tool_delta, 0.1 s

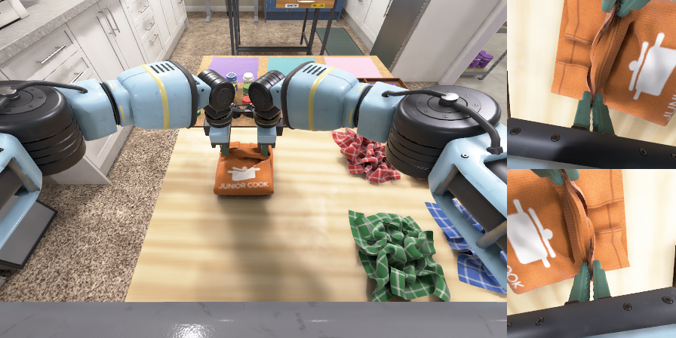R 34 470 431, 0 100 4, 0 -4 100, 7. L -87 468 430, 0 100 4, 0 4 -100, 6. Base. Head 0 53. Camera 1274, 0 80 61, 100 0 0

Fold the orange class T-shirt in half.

R500507502493500500519 L500492503506500500519
